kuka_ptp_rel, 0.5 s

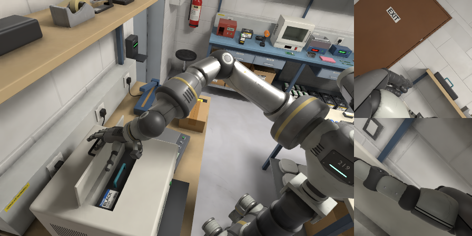R joints -50 135 33 84 -110 58 -92, 639 -429 1254, 13 -13 -98, 69 -70 18, 81, tips 102 11 43, 18 89 104, 3 121 93, -14 116 88, -30 101 75. L joints 54 33 -11 132 70 -63 111, 430 56 1512, -3 -100 8, -100 3 5, 81, tips 13 10 103, 18 -89 104, 3 -89 105, -11 -90 102, -24 -88 86. Torso joints 379. Camera 730 -8 1781, -47 -59 -66, -83 54 12

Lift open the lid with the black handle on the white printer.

R: PTP_REL {A1 -4.19, A2 1.52, A3 2.00, A4 -10.20, A5 8.19, A6 -2.37, A7 -10.08}
L: PTP_REL {A1 0.05, A2 -0.08, A3 -0.13, A4 -0.14, A5 -0.07, A6 0.02, A7 -0.06}
